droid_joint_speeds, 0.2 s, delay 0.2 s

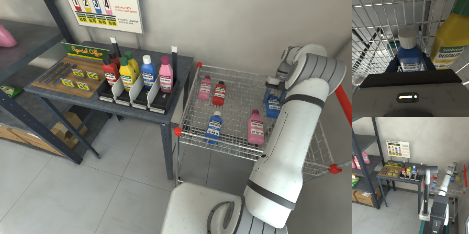R joints 13 55 61 -5 85 -12, 657 -157 823, -38 -1 -93, 1 -100 0, 58. Torso joints 389. Base. Camera -5 170 1413, 59 16 -79, 27 -96 0

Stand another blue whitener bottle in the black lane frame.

[0.01, -0.09, 0.00, 0.00, 0.09, -0.01, 0.57, 0.000, 0.000, 0.000, 0.00]
